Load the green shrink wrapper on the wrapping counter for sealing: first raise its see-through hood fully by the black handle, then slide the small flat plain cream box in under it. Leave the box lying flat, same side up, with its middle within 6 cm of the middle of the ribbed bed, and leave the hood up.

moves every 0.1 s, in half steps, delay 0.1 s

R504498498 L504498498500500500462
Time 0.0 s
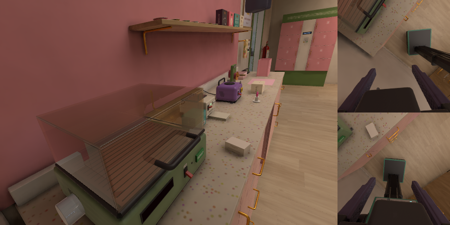C522 R625497365500600500599500516080e690472354 L532498286500600500599500516080e591461324

L495514509502506504500
L481536523504512509500
L471558539508520514500
L464572551510526518500
L462578554511530521500e525506509
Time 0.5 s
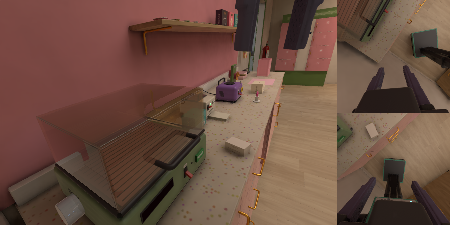C522 R625497365500600500599500516080e690472354 L526510294492599506600508501042e594463328

L463580557513530520500e523502500
L465578556515530521500e514498497
L469576554516530519500e507494493
R502500497 L473576556517530518500
L476574558517532518500
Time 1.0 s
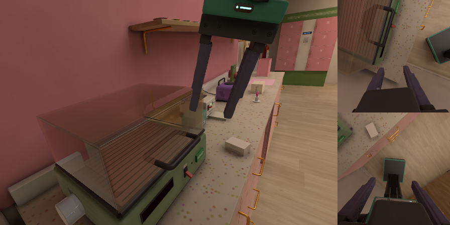C522 R625497364500600500599500516080e690472354 L517530309480596521594525478042e596463327

L482572559517532518500
L485572562518530516500
L492572563518530513500e456496487
L498574564518530513500e447510510
L498576564516528512500e440518513
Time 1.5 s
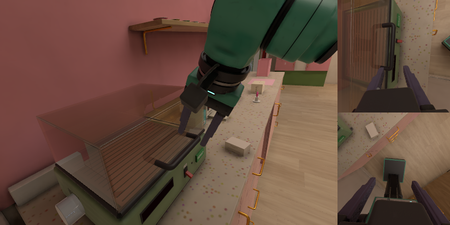C522 R625497364500600500599500516080e690472354 L512551326478588542580541457042e588460322

L494578562513522510500e436520505
L491572556509514508500
L491562546507508504500
L493548534
L495534523
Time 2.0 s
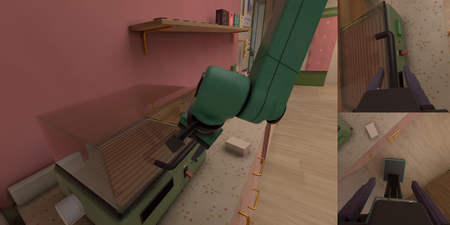C522 R624497365500600500599500516080e690472354 L510571342481583553571549449042e571466325

L498518515
hold
L501498498
hold
hold
hold
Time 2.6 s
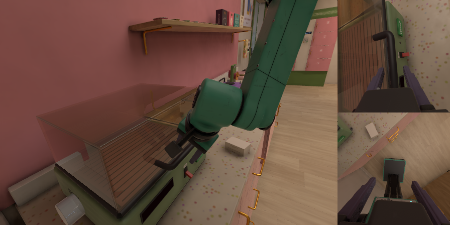C522 R625497364500600500599500516080e690472354 L509575344480582553570550449042e568469326

hold
L504496498
hold
hold
L502498497500500500468
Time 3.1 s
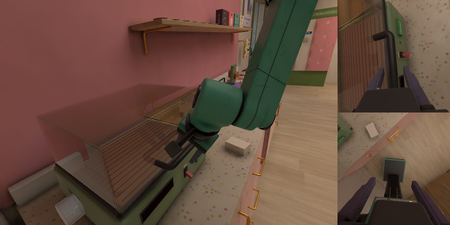C522 R625497365500600500599500516080e690472354 L509575344480582553570550449042e568469326

hold
hold
hold
hold
L503484499501500503494
L498460503
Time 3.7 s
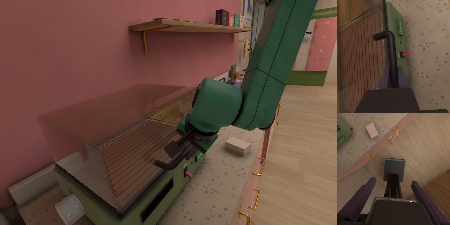C522 R624497365500600500599500516080e690472354 L509575344480582553570550449016e568469326

L492428509
L484406514504500505500
L480398518
L475398522
L470404526506502506500
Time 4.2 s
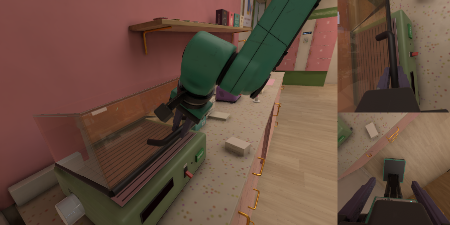C522 R625497364500600500599500516080e690472354 L505555347480583553571550449016e578464325

L463404529
L458406533e500496493
L455412535504500505500
L450416539506500506500
L446422542
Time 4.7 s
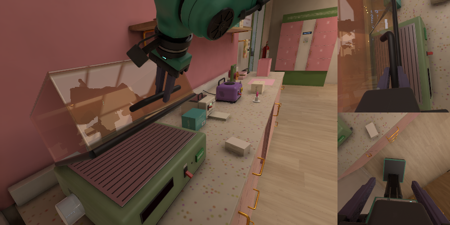C522 R625497364500600500599500516080e689472354 L495532354478581554569552450016e580463325

L449432541504500505500
L451444538504500505500
L459458531
L471472524504500505500
L480482518
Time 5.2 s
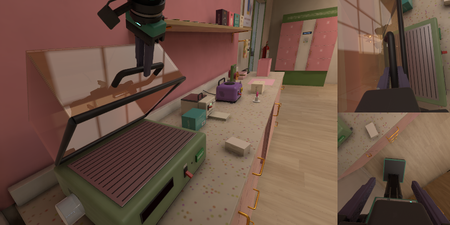C522 R625497364500600500599500516080e689472354 L485517362477580555569553450016e573466325

hold
L493498507
hold
L494500506502500501526
hold
L497502505
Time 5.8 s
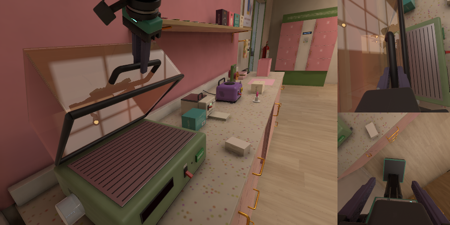C522 R625497364500600500599500516080e689472354 L483515363477580556568554451016e571467325

L503502499
L509498494
L521484485500502500500
L538466476500508500500
L561468481497516498500
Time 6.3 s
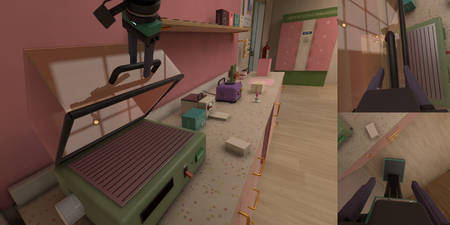C522 R624497365500600500599500516080e690472354 L483516363477580556568554451042e573466325

L585484496494526494538
L597502510492532490500
L598516520491536492500e532490498
L592526526491536492500e528494501
L589532527491536492500e525500509
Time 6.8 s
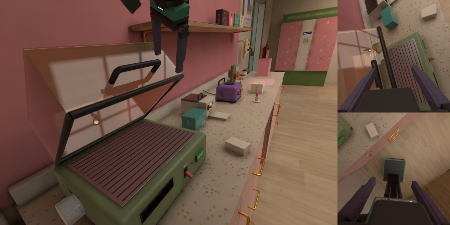C522 R625497365500600500599500516080e690472354 L507514364496583555554548431080e585461323

L588538529490536494500e523504512
L585542529490536494500
R504498498 L583546533490534494500
L579548535489534495500
L574552536489534495500
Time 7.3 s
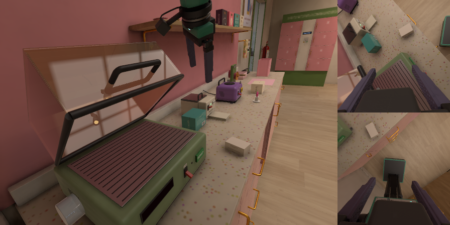C522 R625497364500600500599500516080e690472354 L528525372516588545532539414080e591463327

L570558536489534498500
L567562537489534498500
L564566537489534498500
L559568538491534499500e497526531
L555572536490534501500
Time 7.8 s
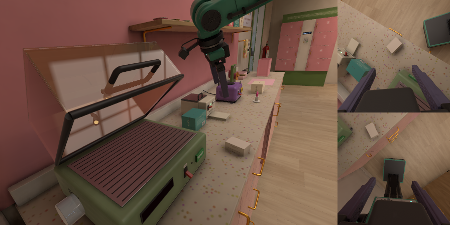C522 R625497365500600500599500516080e690472354 L548544384531592525499527404080e594470337

L551576536490534501500
L548578537492534502500
L542580535491534504500
L538580533491534504500
L538582530492532505500
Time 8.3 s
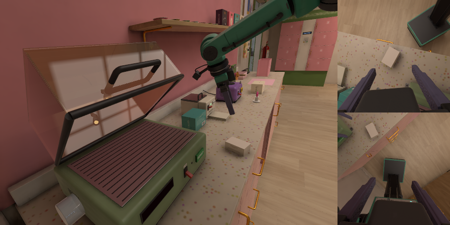C522 R625497365500600500599500516080e690472354 L561566395535594504467516407080e592483348

L533582527494532506500
L529582525493534507500
L526580523493534507500
L523576519493532507500e495582523
L519572514495530509500e498578515
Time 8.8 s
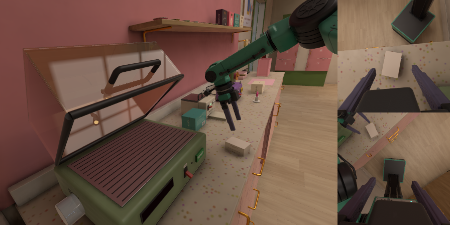C522 R625497365500600500599500516080e690472354 L569587402529595487440507420080e591499354

L515560509496524507500
L511544505497518505500
L506524501501512503500
L504508498
hold
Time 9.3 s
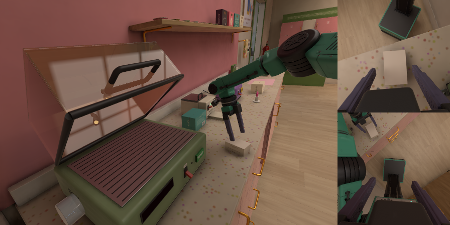C522 R625497365500600500599500516080e690472354 L572602405521595477424501435080e589514357

hold
L501500498
L499518494499500502500
L499538490e501536498
L504546490
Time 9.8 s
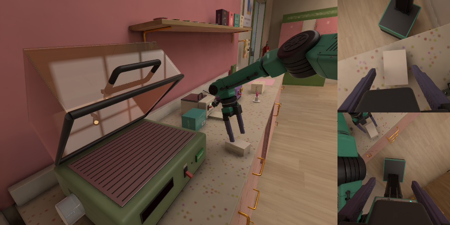C522 R625497365500600500599500516080e690471354 L572605405520595477424500435080e589518357

L505544491
L504536493
L503526495
L502512497
hold
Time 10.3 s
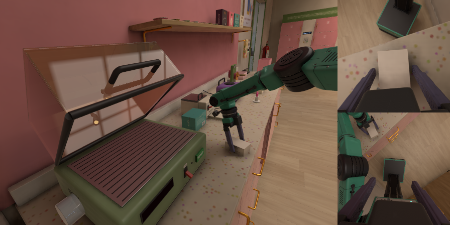C522 R625497365500600500599500516080e690471354 L573615404520595476424500435080e588524356

hold
hold
L502498497
L502498497500500500476
hold
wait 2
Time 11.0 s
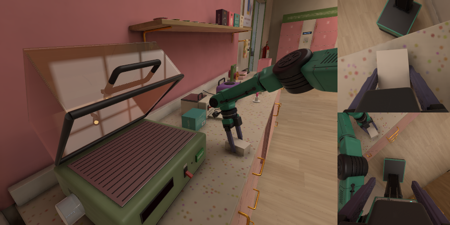C522 R625497365500600500599500516080e690471354 L573616404520595477424500435060e587525356

L500482496500496500500
L499454494501490498496
L495438492499482497500
L494436491497472498500
L489442491497464498500
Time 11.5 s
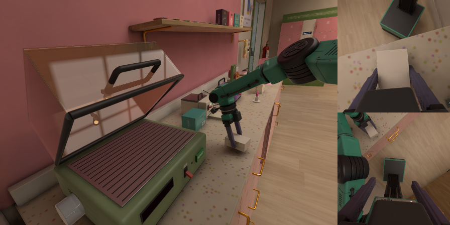C522 R625497365500600500599500516080e690471354 L572608403523595479430501429059e590517357

L487452490497462498500
L487460490498464496500
L486464492498464496500
L486466492498464496500
L486468492498464496500
